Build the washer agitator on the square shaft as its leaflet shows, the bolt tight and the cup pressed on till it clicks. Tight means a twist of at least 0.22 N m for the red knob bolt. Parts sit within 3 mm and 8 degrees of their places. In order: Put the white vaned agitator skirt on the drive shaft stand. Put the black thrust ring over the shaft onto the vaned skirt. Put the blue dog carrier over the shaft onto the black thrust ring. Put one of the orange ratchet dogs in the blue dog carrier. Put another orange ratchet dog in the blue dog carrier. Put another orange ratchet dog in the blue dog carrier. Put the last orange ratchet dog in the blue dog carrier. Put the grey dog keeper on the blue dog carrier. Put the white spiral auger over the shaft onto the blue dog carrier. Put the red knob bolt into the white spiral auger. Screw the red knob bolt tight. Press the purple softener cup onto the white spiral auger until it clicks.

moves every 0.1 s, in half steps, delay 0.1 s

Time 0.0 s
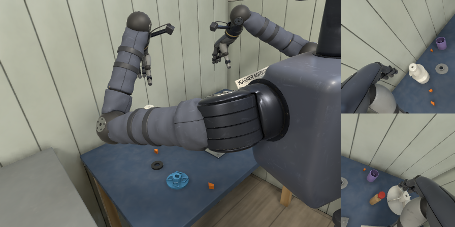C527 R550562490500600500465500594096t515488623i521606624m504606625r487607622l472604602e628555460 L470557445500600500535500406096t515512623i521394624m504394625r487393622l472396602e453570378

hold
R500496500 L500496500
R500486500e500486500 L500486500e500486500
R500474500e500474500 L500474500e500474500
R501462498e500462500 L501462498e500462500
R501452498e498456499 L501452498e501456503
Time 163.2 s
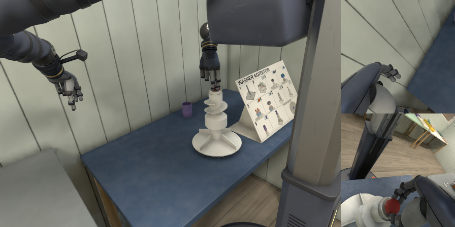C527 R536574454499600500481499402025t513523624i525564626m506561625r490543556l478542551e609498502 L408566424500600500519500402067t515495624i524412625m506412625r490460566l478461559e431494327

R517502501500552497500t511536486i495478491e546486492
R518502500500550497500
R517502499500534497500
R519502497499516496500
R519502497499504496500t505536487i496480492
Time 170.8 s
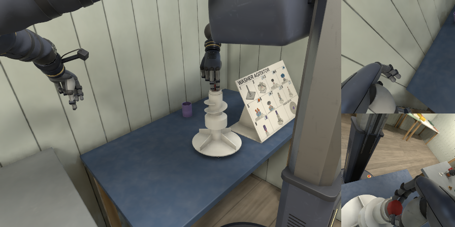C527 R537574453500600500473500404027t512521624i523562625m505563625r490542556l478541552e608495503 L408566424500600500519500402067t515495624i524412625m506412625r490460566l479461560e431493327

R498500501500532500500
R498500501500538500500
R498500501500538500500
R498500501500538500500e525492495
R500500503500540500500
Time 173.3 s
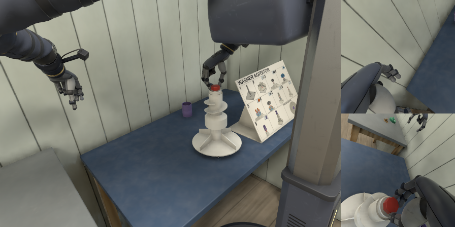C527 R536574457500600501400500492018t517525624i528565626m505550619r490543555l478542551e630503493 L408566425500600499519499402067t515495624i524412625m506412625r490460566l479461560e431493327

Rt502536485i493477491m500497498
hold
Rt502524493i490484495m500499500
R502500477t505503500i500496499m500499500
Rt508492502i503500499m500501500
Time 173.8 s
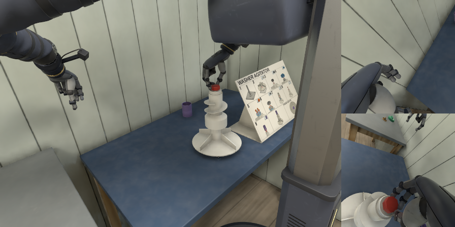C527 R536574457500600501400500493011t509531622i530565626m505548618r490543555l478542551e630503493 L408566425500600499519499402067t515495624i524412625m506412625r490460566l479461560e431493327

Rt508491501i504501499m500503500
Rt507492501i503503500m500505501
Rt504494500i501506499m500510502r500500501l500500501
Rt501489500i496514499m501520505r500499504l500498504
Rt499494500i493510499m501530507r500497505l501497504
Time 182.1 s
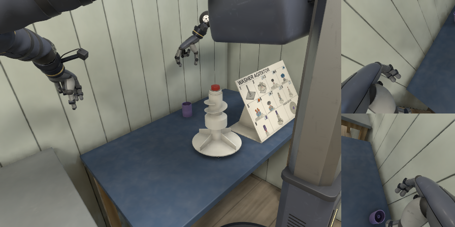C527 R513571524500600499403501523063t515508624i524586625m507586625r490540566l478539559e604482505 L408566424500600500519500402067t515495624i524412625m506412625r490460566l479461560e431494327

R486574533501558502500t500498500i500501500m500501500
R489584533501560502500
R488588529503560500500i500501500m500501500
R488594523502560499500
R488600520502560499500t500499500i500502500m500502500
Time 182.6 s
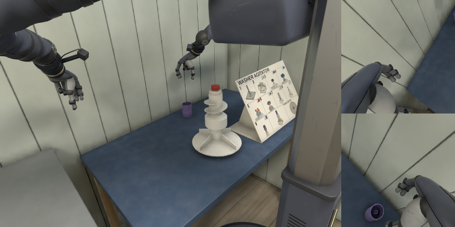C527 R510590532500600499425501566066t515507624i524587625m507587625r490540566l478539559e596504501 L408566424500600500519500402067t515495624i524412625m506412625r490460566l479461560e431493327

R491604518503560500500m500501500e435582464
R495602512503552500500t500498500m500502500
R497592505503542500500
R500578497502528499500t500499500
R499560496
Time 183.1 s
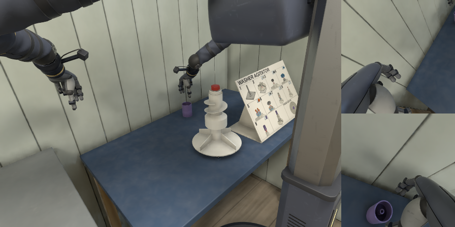C527 R509616536500600499463501593069t515505624i524588625m507589625r490540566l478539559e580522491 L408566424500600500519500402067t515495624i524412625m506412625r490460566l479461560e431493327

R499536496
hold
hold
hold
R499512498
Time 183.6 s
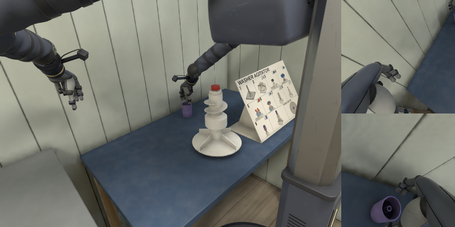C527 R509622535500600500465500594069t515505624i524588625m507589625r490540566l478539559e577525488 L408566424500600500519500402067t515495624i524412625m506412625r490460566l478461560e431493327

R499524498
R500528497
R502524499t500505500i500495500m500496500
R502524499i500494500m500495500
R503522500t500505500i500494500m500495500
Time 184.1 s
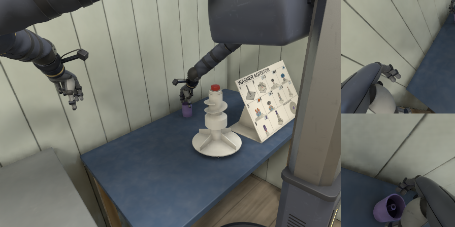C527 R509628535500600500465500594065t515507624i524586625m507587625r490540566l478539559e573529484 L408566424500600500519500402067t515495624i524412625m506412625r490460566l479461560e431493327

R500512500t500505500i500494500m500495500
Rt500505500i500494500m500495500
R500500500m500495500
Rt500499500i499500500m500495500
Rm500495500
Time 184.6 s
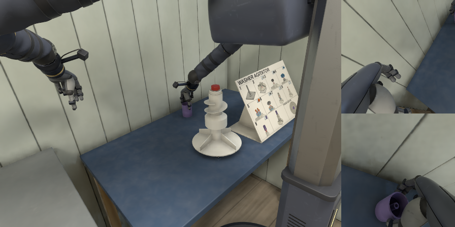C527 R509630535500600500465500594053t515512624i524579625m507580625r490540566l478539559e572529483 L408566424500600500519500402067t515495624i524412625m506412625r490460566l479461560e431493327

Rt501514499i499493500m500495499r500501499l501500499
Rt502530494i499486498m499489497r500500497l501500497
Rt503541489i499481496m499484495
R500496500m499483495r500500497
R500478500500498500500t503539488i498479495m500480494r500500497l501500498
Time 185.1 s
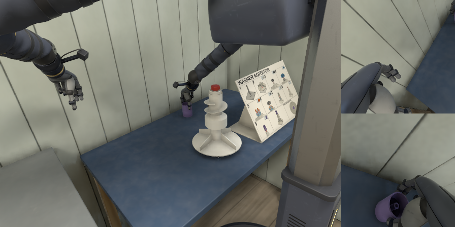C527 R509630535500600500465500594049t515514624i524578625m506579625r490540563l479539557e572529483 L408566424500600500519500402067t515495624i524412625m506412625r490460566l479461560e431493327

R500454500500494500500l501501498e535468538
R502428499500482500500r500500497l501501498
R505410496500468500500i498479496r500500497l500500498
R503398492500460500500
R505392485500454500500t504539489r500501497l500500498e568420549
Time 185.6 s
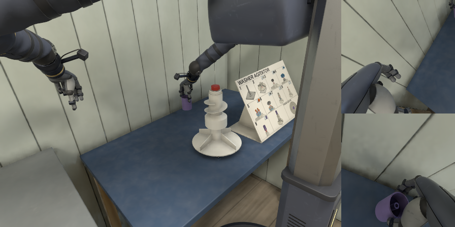C527 R509613534500600501450499587049t514515624i524578625m507579625r490540559l479540554e587517495 L408566424500600500519500402067t515495624i524412625m506412625r490460566l479461560e431493327

R507390478497448500500
R508390475497446500500
R508392472497444500500r500501499l500501499
R508396467500442500500e539404522
R512402461500440500500e534404516
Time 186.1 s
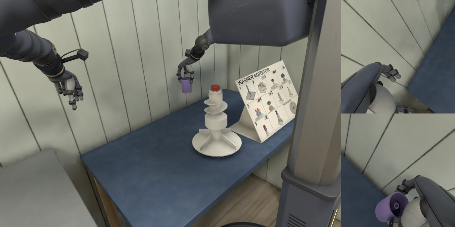C527 R511585528500600500416500554049t514514624i524578625m507579625r490541557l479540552e601493504 L408566424500600500519500402067t515495624i524412625m506412625r490460566l479461560e431493327

R515408456497440500500r499501499l500501499
R517412449497438500500
R519414442498438501500
R520420433500440500500
R520426428500440500500
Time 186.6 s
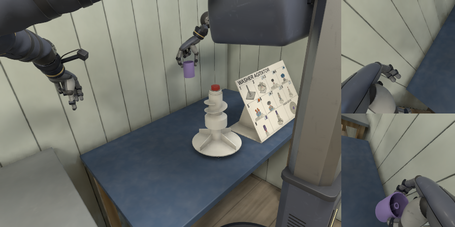C527 R516562515500600501400500502049t514514624i524577625m507579625r490542556l478542551e612478504 L408566424500600500519500402067t515495624i524412625m506412625r490460566l478461560e431493327

R522432424497438500500
R526436420497438500500
R527444414500440500500
R528452410500440500500t505539488r500501500e510488497 Le500500500
R530464406497440500500e502488499
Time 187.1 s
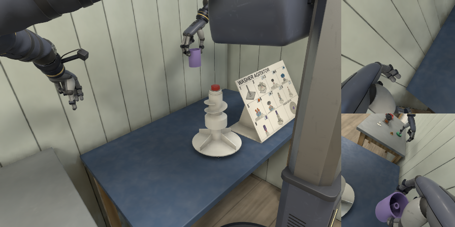C527 R523545493500600501414500450049t515514624i524577625m507579625r490542556l478542551e619476502 L408566424500600500519500402067t515495624i524412625m506412625r490460566l479461560e431493327

R532476402497442500500e496496501
R532490399499444498500e494500502
R534504395499446498500e487504506
R534518398499450498500e481508508
R533530406498454501500e472510508
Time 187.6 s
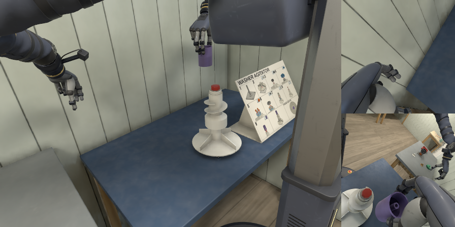C527 R533543464500600501453501412049t515514624i524578625m507578625r490543556l478542551e616476503 L408566424500600500519500402067t515495624i524412625m506412625r490460566l479461560e431493327

R524546430498462501500e468518509
R513556457500472500500
R506552479499484498500
R503540495
R500522500
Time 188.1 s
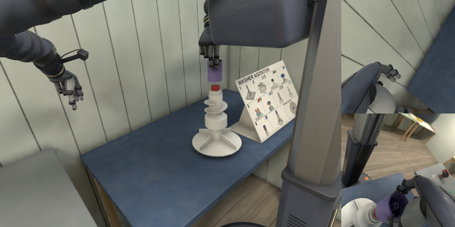C527 R537555453500600500474500404049t516514624i524578625m507578625r490543556l478542551e609481505 L408566424500600500519500402067t515495624i524412625m506412625r490460566l479461560e431494327

R500506500
hold
hold
hold
hold
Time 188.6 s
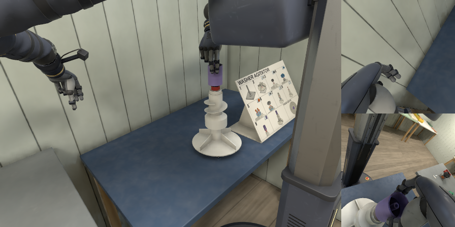C527 R537556453500600500474500404049t516514624i524578625m507578625r490543556l478542551e609482505 L408566424500600500519500402067t515495624i524412625m506412625r490460566l478461560e431494327

hold
hold
R500498500
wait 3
R501512504
R502522506499500498500
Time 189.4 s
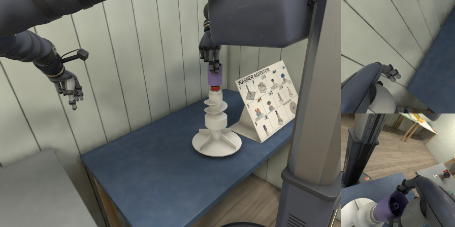C527 R537557454500600500473500404049t516514624i524578625m507578625r490543556l478542551e609482505 L408566424500600500519500402067t515495624i524412625m506412625r490460566l478461560e431494327

R503528503
R503528500
R502520499
hold
hold
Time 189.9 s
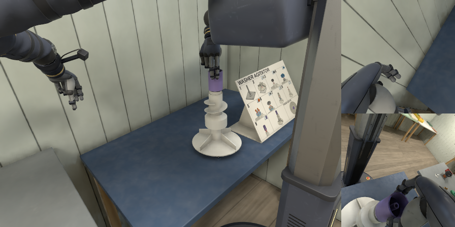C527 R537562454501600499474499404049t516514624i524578625m507578625r490543556l478542551e608485505 L408566424500600500519500402067t515495624i524412625m506412625r490460566l479461560e431494327

hold
R500508500
R500516500
R500518500
R498512501
R500510500
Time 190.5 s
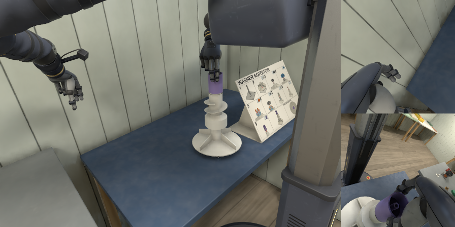C527 R537565454501600499473500404049t516514624i524578625m507578625r490543556l478542551e607486505 L408566424500600500519500402067t515495624i524412625m506412625r490460566l479461560e431494327

R500510500
hold
R501506502
hold
Ri497478495
hold
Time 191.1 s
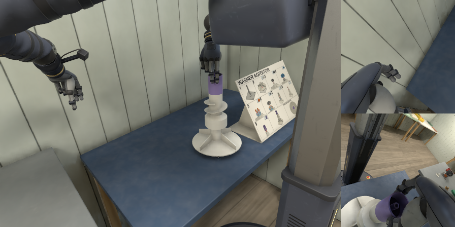C527 R537566454501600499474500404049t516514624i524578625m507578625r490543556l478542551e607487504 L408566424500600500519500402067t515495624i524412625m506412625r490460566l479461560e431494327

R501502502
R501496502
R501494502
R500494500
hold
hold
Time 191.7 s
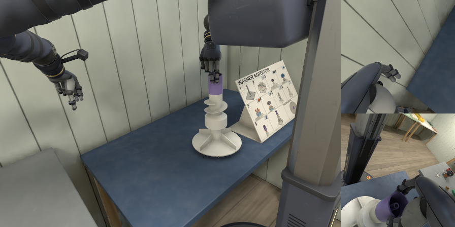C527 R537566454501600499474500404049t516514624i524578625m507578625r490543556l478542551e608487504 L408566424500600500519500402067t515495624i524412625m506412625r490460566l479461560e431494327

R500496500t501521497i499489499m500490498
R500498500t501500500i500499500m500499500e501492502
Rt500498500i500501500m500501500e498490501
Rt500498500i500503500m500503500
Rt500497500i500504500m500504500
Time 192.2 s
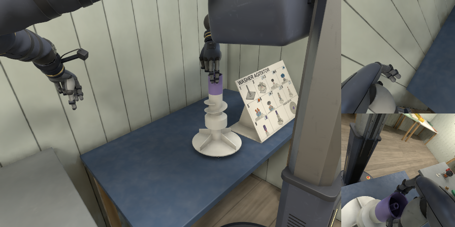C527 R537566454501600499474500404055t516511624i524580626m507581626r490543556l478542551e607486505 L408566424500600500519500402067t515495624i524412625m506412625r490460566l479461560e431493327

R500496500t500492500i500508500m500508500r500499502l500499501
R500480500t500488500i500513500m500513500r500499504l501497503
R501462502500502500500t500491500i500509500m500508500l501498505
R501440507500510500500t499496500r500499506
R501432520500520500500l500500502
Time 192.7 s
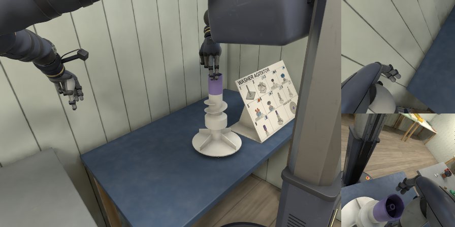C527 R537556455500600499469500405077t515501625i524592626m507592626r490541562l479539556e610482504 L408566424500600500519500402067t515495624i524412625m506412625r490460566l479461560e431493327

R497448552500532500500t500501500r500499505l500501503
R495474583500544500500t500501500r500499503
R495496599500554500500r500500502l500500503e551490483
R496508600500558500500r500500501e544490484
R495516596500558500500
